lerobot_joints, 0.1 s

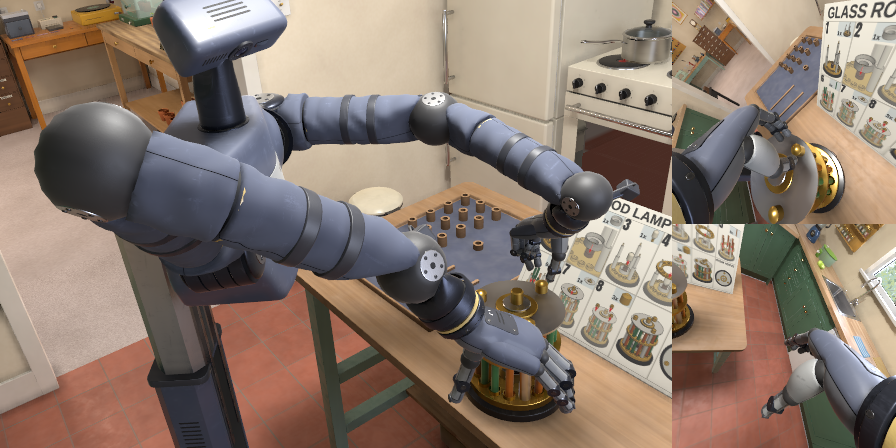R joints 6 135 -21 133 87 -22 49, 413 -372 339, 0 0 -100, 100 0 0, 96, tips 15 -12 123, 21 106 124, 4 106 125, -13 107 122, -28 104 102. L joints 92 -10 -106 47 -85 116 -13, 558 16 239, 0 0 -100, 39 -92 0, 30, tips 15 -24 124, 24 -69 125, 6 -69 125, -10 -40 66, -21 -39 60. Torso joints 778. Base. Camera 287 -917 892, -8 87 -49, 99 3 -11
{"right_j1.pos": 6.5, "right_j2.pos": 135.3, "right_j3.pos": -21.3, "right_j4.pos": 132.6, "right_j5.pos": 87.5, "right_j6.pos": -22.4, "right_j7.pos": 48.6, "right_grip.pos": 100, "right_thumb_x.pos": 14.9, "right_thumb_y.pos": -12.0, "right_thumb_z.pos": 123.1, "right_index_x.pos": 21.1, "right_index_y.pos": 105.7, "right_index_z.pos": 124.2, "right_middle_x.pos": 3.9, "right_middle_y.pos": 106.2, "right_middle_z.pos": 125.3, "right_ring_x.pos": -12.6, "right_ring_y.pos": 106.7, "right_ring_z.pos": 121.6, "right_little_x.pos": -28.2, "right_little_y.pos": 104.4, "right_little_z.pos": 102.2, "left_j1.pos": 92.3, "left_j2.pos": -9.5, "left_j3.pos": -106.4, "left_j4.pos": 46.5, "left_j5.pos": -84.8, "left_j6.pos": 115.9, "left_j7.pos": -13.4, "left_grip.pos": 31, "left_thumb_x.pos": 15.3, "left_thumb_y.pos": -24.4, "left_thumb_z.pos": 124.5, "left_index_x.pos": 23.6, "left_index_y.pos": -69.1, "left_index_z.pos": 125.2, "left_middle_x.pos": 6.3, "left_middle_y.pos": -68.9, "left_middle_z.pos": 125.2, "left_ring_x.pos": -9.7, "left_ring_y.pos": -40.2, "left_ring_z.pos": 65.9, "left_little_x.pos": -21.4, "left_little_y.pos": -39.2, "left_little_z.pos": 59.6, "t1.pos": 777.7, "forward.pos": 0.0, "left.pos": 0.0, "turn_left.pos": 0.0}

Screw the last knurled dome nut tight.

{"right_j1.pos": 6.4, "right_j2.pos": 135.3, "right_j3.pos": -21.3, "right_j4.pos": 132.6, "right_j5.pos": 87.1, "right_j6.pos": -22.3, "right_j7.pos": 48.9, "right_grip.pos": 100, "right_thumb_x.pos": 14.9, "right_thumb_y.pos": -11.9, "right_thumb_z.pos": 123.1, "right_index_x.pos": 21.1, "right_index_y.pos": 105.6, "right_index_z.pos": 124.3, "right_middle_x.pos": 3.9, "right_middle_y.pos": 106.2, "right_middle_z.pos": 125.3, "right_ring_x.pos": -12.6, "right_ring_y.pos": 106.7, "right_ring_z.pos": 121.6, "right_little_x.pos": -28.2, "right_little_y.pos": 104.3, "right_little_z.pos": 102.2, "left_j1.pos": 91.4, "left_j2.pos": -10.5, "left_j3.pos": -106.9, "left_j4.pos": 43.3, "left_j5.pos": -83.3, "left_j6.pos": 115.9, "left_j7.pos": -11.3, "left_grip.pos": 31, "left_thumb_x.pos": 14.9, "left_thumb_y.pos": -24.9, "left_thumb_z.pos": 124.4, "left_index_x.pos": 23.6, "left_index_y.pos": -68.6, "left_index_z.pos": 125.2, "left_middle_x.pos": 6.3, "left_middle_y.pos": -68.2, "left_middle_z.pos": 124.8, "left_ring_x.pos": -9.8, "left_ring_y.pos": -39.5, "left_ring_z.pos": 66.0, "left_little_x.pos": -21.0, "left_little_y.pos": -39.5, "left_little_z.pos": 59.1, "t1.pos": 779.1, "forward.pos": 0.0, "left.pos": 0.0, "turn_left.pos": 0.0}
